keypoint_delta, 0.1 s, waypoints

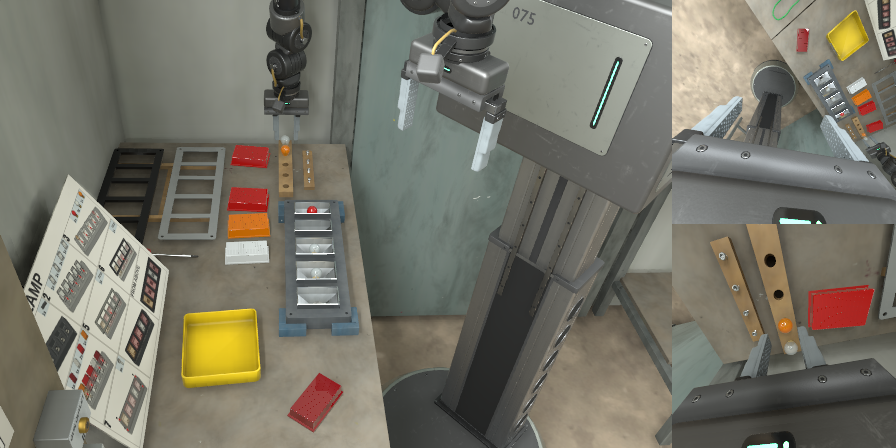R -78 887 1352, 0 100 0, -100 0 -7, 38. L 161 426 657, 0 100 0, -70 0 71, 110. Base. Camera 967, 4 66 75, 100 -6 0

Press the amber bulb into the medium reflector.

R497529499504501500495501499 L500500500 B500500501
